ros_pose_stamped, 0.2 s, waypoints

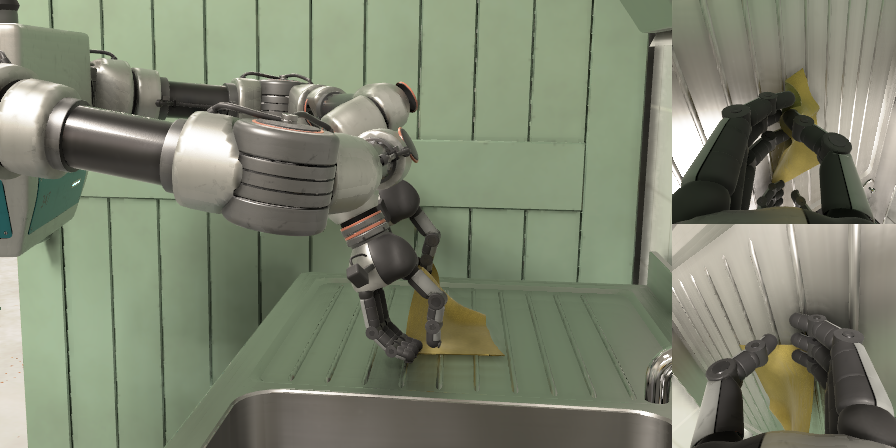R 599 -90 24, 44 -19 -88, -82 31 -48, 14, tips 0 -17 145, 23 15 147, 0 15 147, -23 15 146. L 624 107 77, 45 10 -89, 86 -33 40, 0, tips 0 8 145, 23 2 144, 0 -9 149, -23 3 144. Base. Camera 435 -1210 380, 5 98 -18, 100 -5 1
right_pose: {position: {x: 0.5990, y: -0.0896, z: 0.0243}, orientation: {x: -0.548, y: 0.799, z: -0.209, w: 0.132}}
right_gripper: {position: 0.0142}
right_thumb: {thumb_x: 0.0000, thumb_y: -0.0167, thumb_z: 0.1449}
right_index: {index_x: 0.0230, index_y: 0.0149, index_z: 0.1470}
right_middle: {middle_x: 0.0000, middle_y: 0.0152, middle_z: 0.1465}
right_ring: {ring_x: -0.0230, ring_y: 0.0151, ring_z: 0.1464}
left_pose: {position: {x: 0.6236, y: 0.1072, z: 0.0771}, orientation: {x: 0.786, y: 0.572, z: 0.215, w: 0.095}}
left_gripper: {position: 0.0000}
left_thumb: {thumb_x: 0.0000, thumb_y: 0.0081, thumb_z: 0.1453}
left_index: {index_x: 0.0230, index_y: 0.0015, index_z: 0.1441}
left_middle: {middle_x: 0.0000, middle_y: -0.0094, middle_z: 0.1487}
left_ring: {ring_x: -0.0230, ring_y: 0.0025, ring_z: 0.1444}
base: {forward: 0.0000, left: 0.0000, turn_left: 0.000}

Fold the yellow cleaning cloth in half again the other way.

right_pose: {position: {x: 0.5994, y: -0.0903, z: 0.0214}, orientation: {x: -0.549, y: 0.798, z: -0.211, w: 0.130}}
right_gripper: {position: 0.0146}
right_thumb: {thumb_x: 0.0000, thumb_y: -0.0170, thumb_z: 0.1447}
right_index: {index_x: 0.0230, index_y: 0.0148, index_z: 0.1471}
right_middle: {middle_x: 0.0000, middle_y: 0.0157, middle_z: 0.1465}
right_ring: {ring_x: -0.0230, ring_y: 0.0247, ring_z: 0.1492}
left_pose: {position: {x: 0.6446, y: 0.0933, z: 0.0840}, orientation: {x: 0.874, y: 0.430, z: 0.223, w: 0.024}}
left_thumb: {thumb_x: 0.0000, thumb_y: -0.0040, thumb_z: 0.1392}
left_index: {index_x: 0.0230, index_y: 0.0016, index_z: 0.1447}
left_middle: {middle_x: 0.0000, middle_y: 0.0037, middle_z: 0.1434}
left_ring: {ring_x: -0.0230, ring_y: 0.0030, ring_z: 0.1446}
base: {forward: -0.0001, left: -0.0002, turn_left: -0.001}
